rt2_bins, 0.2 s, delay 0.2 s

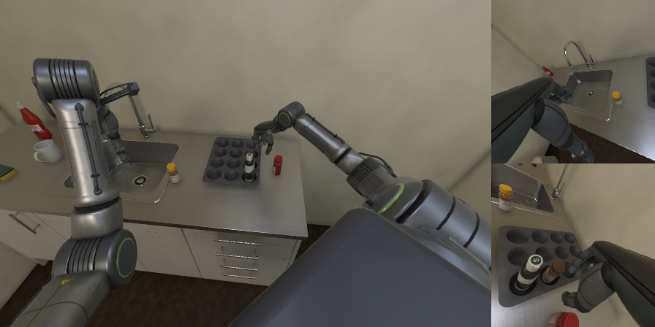R 642 -574 150, 0 -1 -100, 100 0 0, 42, tips 18 25 148, 25 85 150, 5 84 149, -15 79 145, -33 81 130. L 706 -62 384, 0 0 -100, -100 0 0, 114, tips 18 13 147, 25 -124 148, 5 -124 149, -15 -125 145, -33 -123 122. Camera 122 -56 749, 56 -46 -69, -63 -78 0

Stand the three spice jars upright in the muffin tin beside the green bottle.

0 115 120 123 128 128 128 89 128 122 128 128 134 128 128 134 128 128 136 128 129 134 128 128 128 128 128 128 128 0 128 128 128 128 128 128 128 128 128 128 128 128 128 128 128
